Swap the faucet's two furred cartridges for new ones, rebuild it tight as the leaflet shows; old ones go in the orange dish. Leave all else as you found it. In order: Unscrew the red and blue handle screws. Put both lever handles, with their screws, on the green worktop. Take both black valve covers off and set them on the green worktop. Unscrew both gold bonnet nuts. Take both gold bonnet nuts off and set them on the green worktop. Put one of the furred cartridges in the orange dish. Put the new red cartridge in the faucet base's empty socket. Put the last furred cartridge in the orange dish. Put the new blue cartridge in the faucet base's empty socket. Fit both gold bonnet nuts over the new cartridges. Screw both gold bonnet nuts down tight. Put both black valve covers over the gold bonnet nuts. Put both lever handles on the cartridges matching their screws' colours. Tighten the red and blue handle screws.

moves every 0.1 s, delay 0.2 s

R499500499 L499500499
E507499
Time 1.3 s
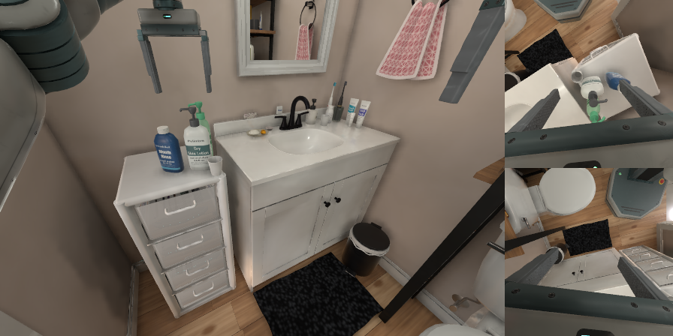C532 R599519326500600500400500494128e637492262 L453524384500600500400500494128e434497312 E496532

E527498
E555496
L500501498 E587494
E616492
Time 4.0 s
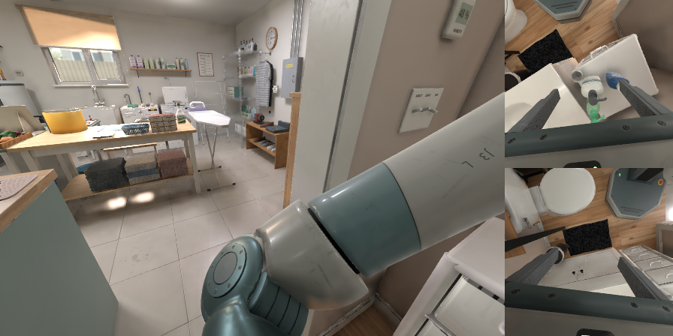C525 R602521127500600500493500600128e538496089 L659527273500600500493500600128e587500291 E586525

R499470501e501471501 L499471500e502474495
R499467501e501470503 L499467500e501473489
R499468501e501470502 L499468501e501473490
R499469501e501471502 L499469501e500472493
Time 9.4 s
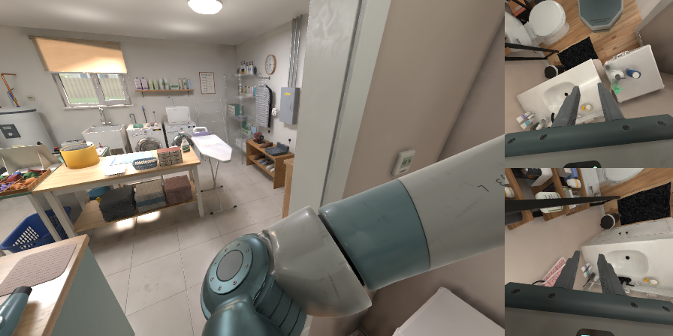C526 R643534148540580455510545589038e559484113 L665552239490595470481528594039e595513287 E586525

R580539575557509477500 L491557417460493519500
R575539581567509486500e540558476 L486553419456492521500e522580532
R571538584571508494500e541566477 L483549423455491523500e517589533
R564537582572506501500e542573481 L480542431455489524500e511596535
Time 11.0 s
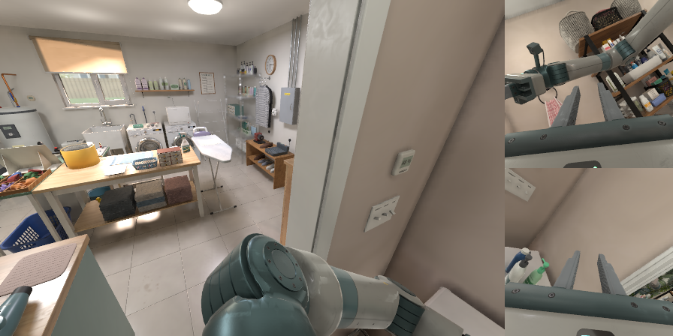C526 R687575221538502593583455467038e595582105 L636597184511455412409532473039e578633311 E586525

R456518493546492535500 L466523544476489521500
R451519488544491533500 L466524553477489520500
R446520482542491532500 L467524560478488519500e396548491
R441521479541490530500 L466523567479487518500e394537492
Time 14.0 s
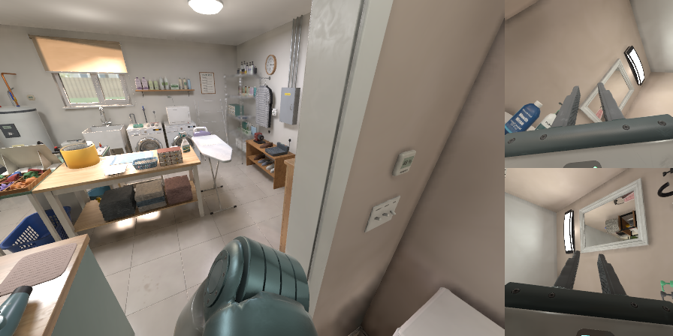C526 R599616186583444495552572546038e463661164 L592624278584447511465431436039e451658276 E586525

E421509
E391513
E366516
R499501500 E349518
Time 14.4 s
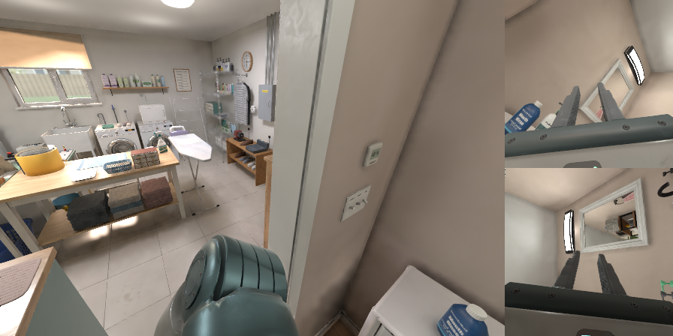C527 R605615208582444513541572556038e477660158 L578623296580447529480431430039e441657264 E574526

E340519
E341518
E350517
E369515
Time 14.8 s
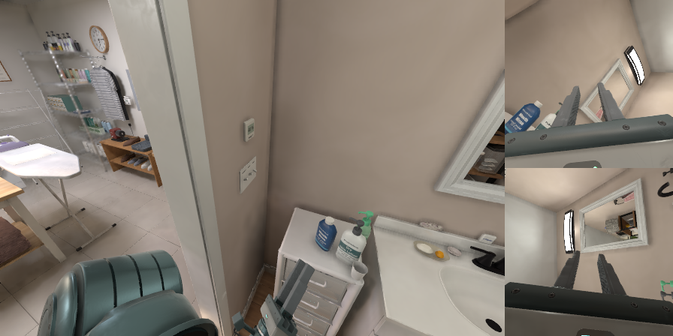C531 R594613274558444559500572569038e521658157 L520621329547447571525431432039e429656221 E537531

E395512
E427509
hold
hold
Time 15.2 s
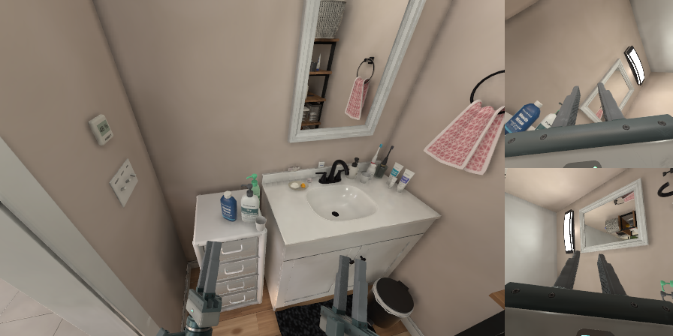C535 R555612316518444581464572559038e554656178 L463619324503447585557431455039e441654185 E506534

hold
hold
hold
hold
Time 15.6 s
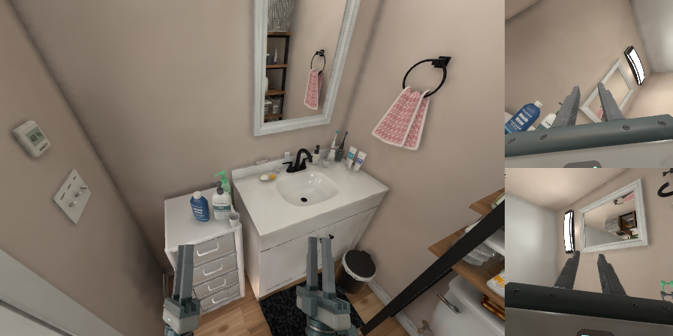C536 R546611321510444582458572555038e558656184 L454619320495447585561431461039e445654179 E500535

hold
B500500501
B500500504
B500500509
B500500515
B501500521
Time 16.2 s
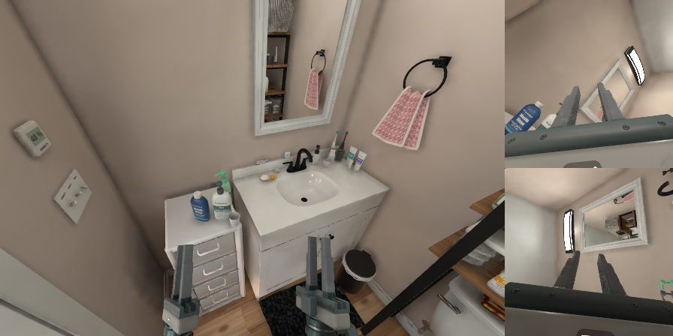C536 R546611321510444582458572555038e558656184 L454619320495447585561431461039e445654179 E500535

B501500527
B501499532
B500499538
B501500543
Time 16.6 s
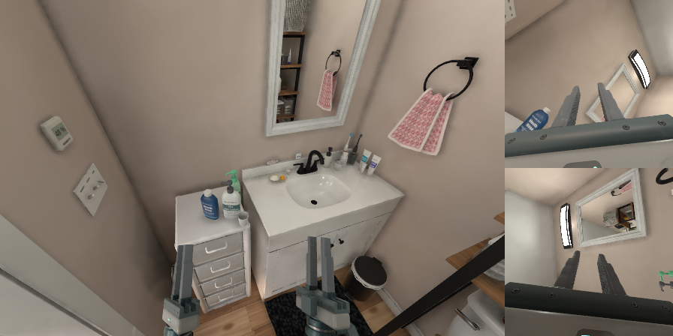C536 R546611321510444582458572555038e558656183 L454619320495447585561431461039e446654179 E500535

B501500548
B501499552
B501499557
B501500561
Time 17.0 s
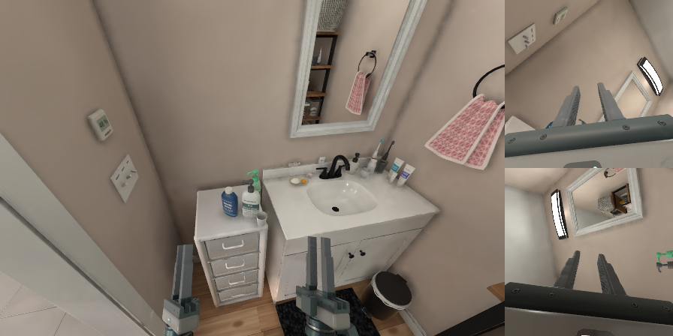C536 R546611321510444582458572555038e558656183 L454619320495447585561431461039e446654179 E500535

B501500565
B502499569
B502499573
B502499576
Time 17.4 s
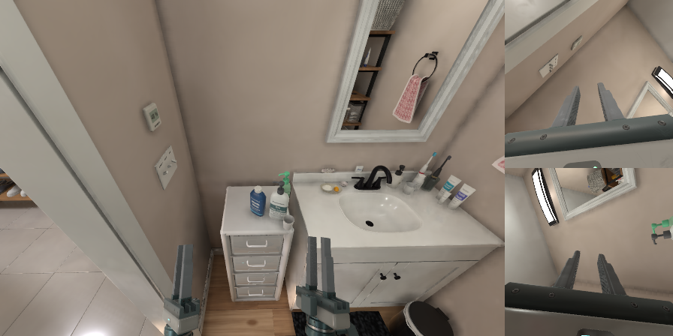C536 R546611321510444582458572555038e558656184 L454619320495447585561431461039e446654180 E500535

B502499578
B502499580
B501500583
B501500585
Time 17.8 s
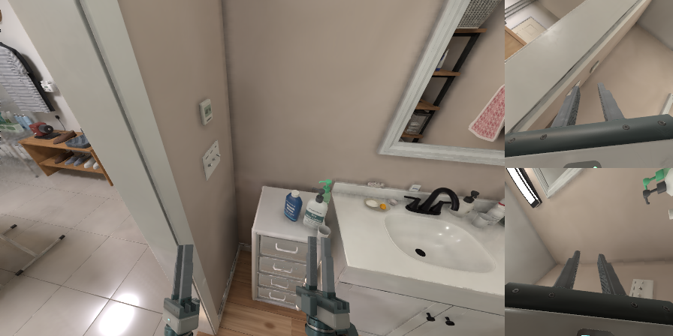C536 R546611321510444582458572555038e558656184 L454619320495447585561431461039e445654179 E500535

B502499586
B502499586
B502499587
B502499588
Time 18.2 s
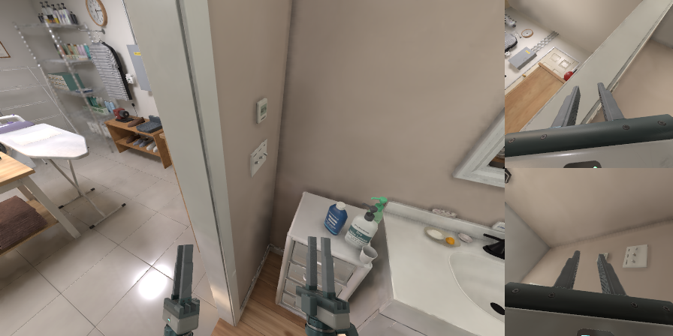C536 R546611321510444582458572555038e558656184 L454619320495447585561431461039e445654179 E500535

B502499588
B502499587
B502499585
B502499584
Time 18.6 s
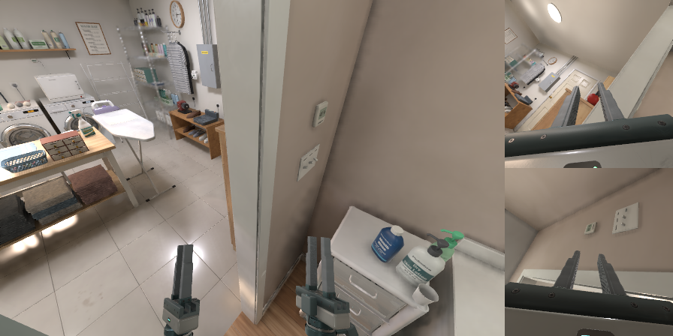C536 R546611321510444582458572555038e558656184 L454619320495447585561431461039e445654179 E500535

B502500583
B502500581
B501499578
B501499575
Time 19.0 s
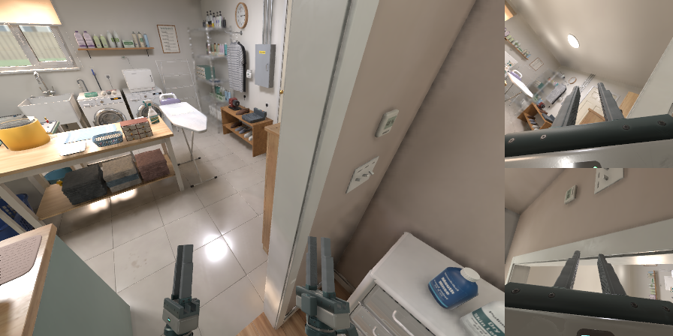C536 R546611321510444582458572555038e558656184 L454619320495447585561431461039e445654179 E500535

B501499572
B502499569
L500501500 B502499565
B502500561
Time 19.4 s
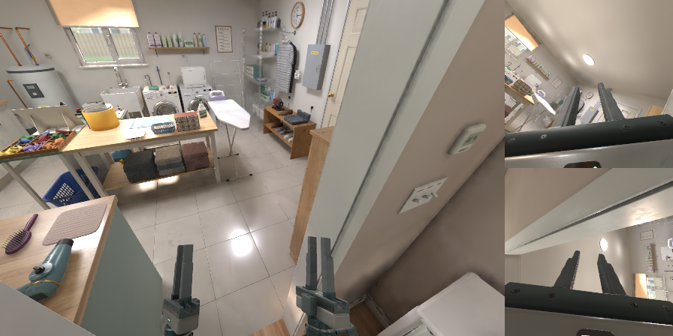C536 R546611321510444582458572555038e558656184 L454619320495447585561431461039e445654180 E500535

B501500557
B501500553
B501499548
B501499542
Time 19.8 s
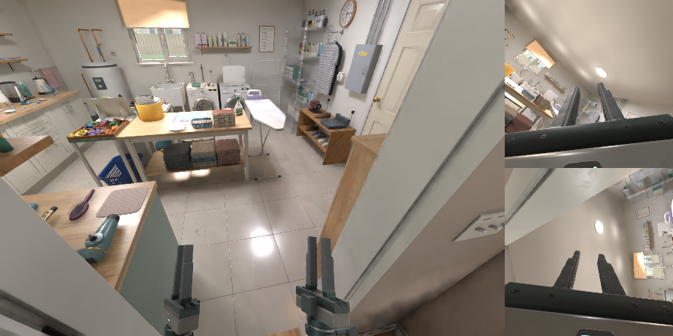C536 R546611321510444582458572555038e558656183 L454619320495447585561431461039e445654180 E500535

B500500537
B500500532
B501500527
B501500521
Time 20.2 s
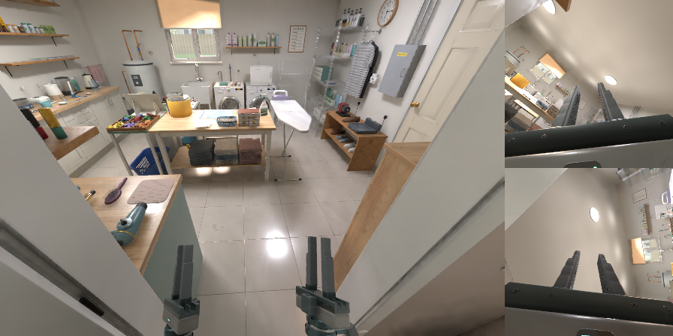C536 R546611321510444582458572555038e558656184 L454619320495447585561431461039e445654179 E500535

B500500515
B500500509
hold
hold
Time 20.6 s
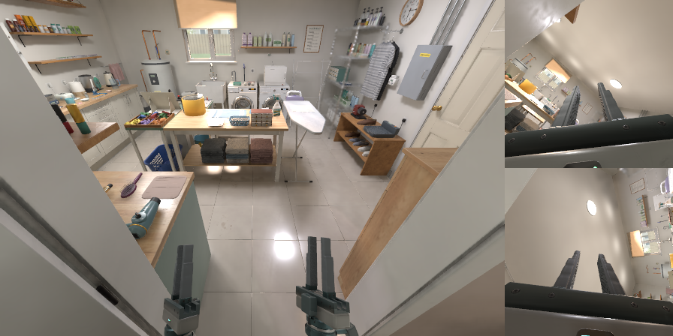C536 R546611321510444582458572555038e558656184 L454619320495447585561431461039e445654179 E500535

hold
B501500500
B504500500
B508500500
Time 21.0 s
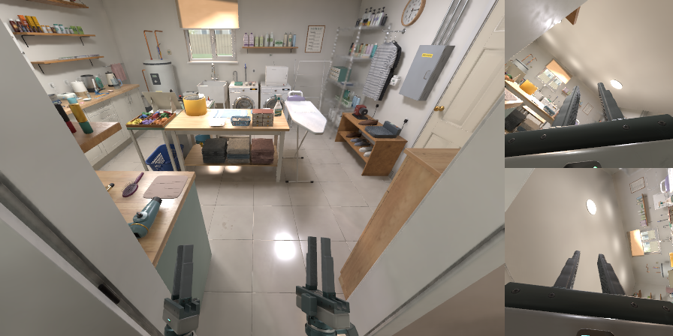C536 R546611321510444582458572555038e558656184 L454619320495447585561431461039e446654179 E500535

B513500500
B518500500
B523500500
B527500500
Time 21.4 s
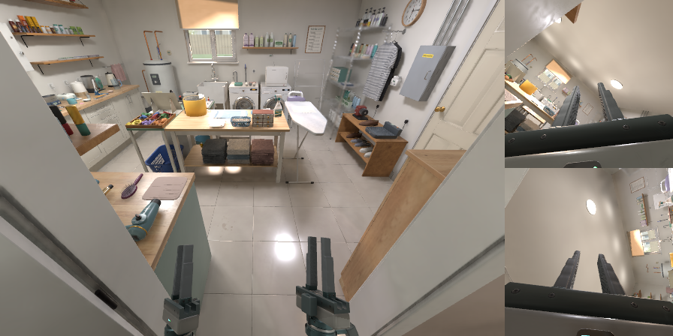C536 R546611321510444582458572555038e558656184 L454619320495447585561431461039e446654180 E500535

B531500500
B535500500
B539500500
B543500500
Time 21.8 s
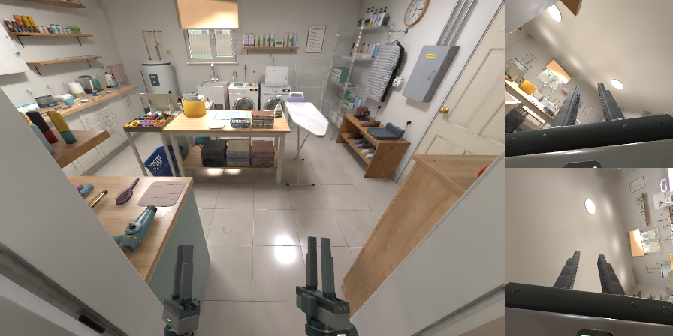C536 R546611321510444582458572555038e558656184 L454619320495447585561431461039e446654180 E500535

B547500500
B551500500
B554500499
B557499499
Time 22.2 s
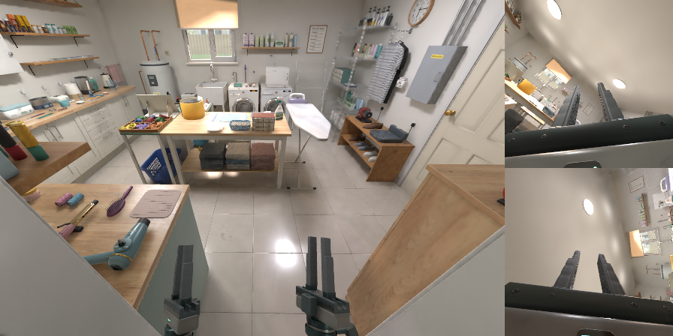C536 R546611321510444582458572555038e558656184 L454619320495447585561431461039e446654180 E500535

B560499500
B563500500
B565500500
B567500500
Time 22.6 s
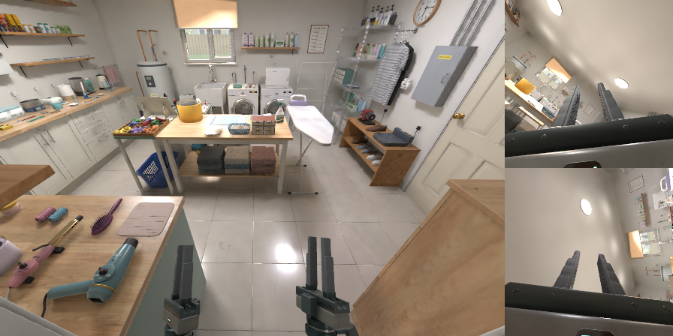C536 R545611321510444582458572555038e558656184 L454619320495447585561431461039e445654180 E500535

B570500500
B572500500
B573500500
B574500499
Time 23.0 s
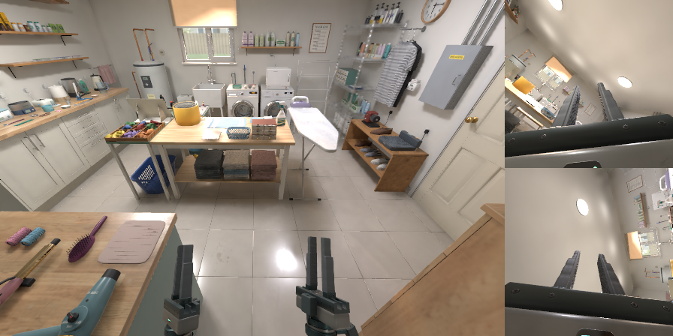C536 R546612320510444582458573554038e558656181 L454619319495447585561431461039e445653177 E500535

B575500499
B576500500
B577500500
B578499500
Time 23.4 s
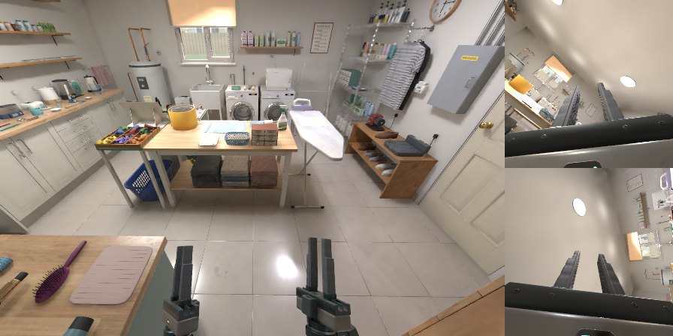C536 R546611320510444582458572555038e558655181 L454619319495447585561431461039e445653177 E500535

B577499500
B576500500
B576500499
B575500499
